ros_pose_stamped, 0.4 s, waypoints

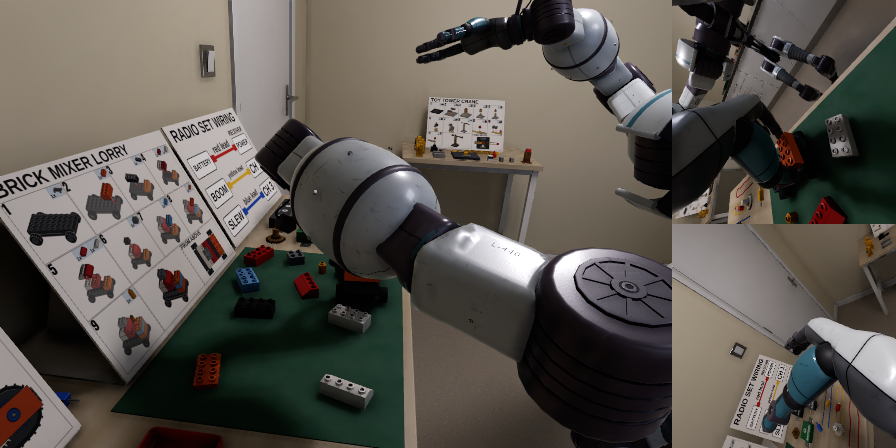R 482 -539 450, 97 7 -25, 1 -98 -22, 119, tips 21 -14 152, 30 130 154, 6 130 155. L 687 -159 70, -7 -45 -89, 99 -17 0, 37, tips 22 -18 153, 21 -95 154, 9 -55 78. Base. Camera 825 539 414, -11 -93 -35, -99 11 4
right_pose: {position: {x: 0.4819, y: -0.5387, z: 0.4495}, orientation: {x: -0.787, y: 0.062, z: -0.606, w: 0.091}}
right_gripper: {position: 0.1190}
right_thumb: {thumb_x: 0.0213, thumb_y: -0.0135, thumb_z: 0.1519}
right_index: {index_x: 0.0300, index_y: 0.1296, index_z: 0.1536}
right_middle: {middle_x: 0.0057, middle_y: 0.1303, middle_z: 0.1545}
left_pose: {position: {x: 0.6867, y: -0.1586, z: 0.0700}, orientation: {x: 0.742, y: 0.628, z: -0.177, w: 0.151}}
left_gripper: {position: 0.0368}
left_thumb: {thumb_x: 0.0218, thumb_y: -0.0180, thumb_z: 0.1533}
left_index: {index_x: 0.0213, index_y: -0.0951, index_z: 0.1543}
left_middle: {middle_x: 0.0088, middle_y: -0.0554, middle_z: 0.0782}
base: {forward: 0.0000, left: 0.0000, turn_left: 0.000}

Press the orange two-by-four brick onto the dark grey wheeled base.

right_pose: {position: {x: 0.4821, y: -0.5386, z: 0.4498}, orientation: {x: -0.787, y: 0.062, z: -0.607, w: 0.091}}
left_pose: {position: {x: 0.6869, y: -0.1582, z: 0.0661}, orientation: {x: 0.742, y: 0.629, z: -0.177, w: 0.150}}
left_gripper: {position: 0.0218}
left_thumb: {thumb_x: 0.0228, thumb_y: -0.0520, thumb_z: 0.1463}
left_index: {index_x: 0.0268, index_y: -0.0622, index_z: 0.1463}
left_middle: {middle_x: 0.0088, middle_y: -0.0554, middle_z: 0.0781}
base: {forward: 0.0003, left: 0.0001, turn_left: 0.000}
